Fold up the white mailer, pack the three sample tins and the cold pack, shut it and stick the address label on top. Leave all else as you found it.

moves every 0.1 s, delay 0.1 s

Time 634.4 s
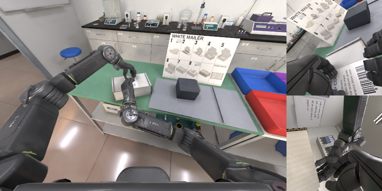C548 R481592348524534591455421541014t512526604i518553605m504552605r490553602l477555592e552614279 L478596369503600496418500443035t513485605i517437605m503437605r489436602l477435592e414565300 E500548

R502500494
R503500493e498509489 Lm499495502
R503499494
R502500495 Lm500494502
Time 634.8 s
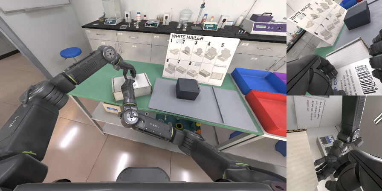C548 R481592346524534591455421541014t512526604i518553605m504552605r490553602l477555592e552616276 L478597369503600496418500443036t513485605i517437605m503437605r489436602l477435592e414565300 E500548

hold
R501500498
hold
hold
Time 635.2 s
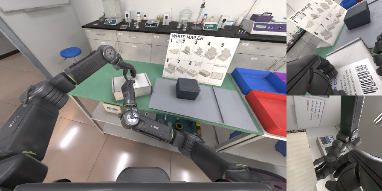C548 R482592345524534591455421541014t512526604i518553605m504552605r490553602l477555592e552617276 L478596369503600496418500443036t513485605i517437605m504437605r489436602l477435592e414565300 E500548

hold
hold
Lm499494502
hold
R500500501
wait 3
R506496497t500499500i500502500m500502500r500502500l500501500 L500503499
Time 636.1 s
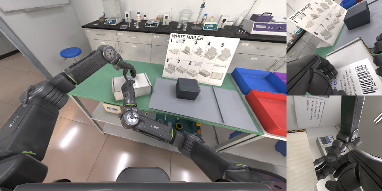C548 R481592345524534591455421541014t512526604i518553605m504552605r490553602l477555592e552617276 L478596369503600495418500443036t513485605i517437605m503437605r489436602l477435592e414565300 E500548

R513493495t500497500i500503500m500504500r500503500l500503500 L501502499
R522488492t500495500i500505500m500505500r500505500l500504500 L501500499m500494502
R528484490t500497500i500503500m500503500r500503500l500502500 L501497499t500498500m500497501r500501500
R532480491499499502500t500493500i500507500m500507500r500507500l500507500 L501496499t500499500i500501500m500498501
